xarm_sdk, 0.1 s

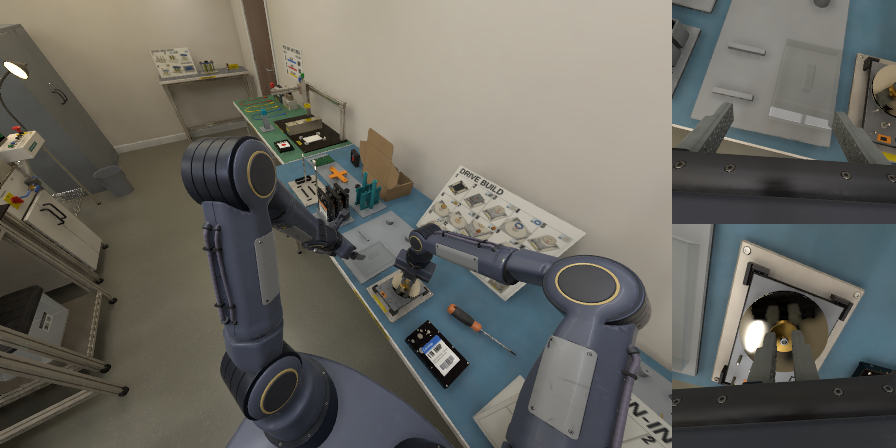R 504 21 55, 0 0 -100, -8 -100 0, 15. L 492 234 126, 61 -22 -76, -35 -94 0, 101. Camera 44 41 735, 61 34 -72, 49 -87 0
right.set_servo_cartesian([504.0, 21.3, 55.3, 179.8, 0.1, -4.5])
right.set_gripper_position(115)
left.set_servo_cartesian([491.7, 234.4, 126.1, -179.8, -40.1, -20.4])
left.set_gripper_position(782)

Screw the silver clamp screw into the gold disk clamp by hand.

right.set_servo_cartesian([504.2, 21.4, 54.6, 179.8, 0.1, 24.0])
left.set_servo_cartesian([491.7, 234.4, 126.1, -179.7, -40.1, -20.4])
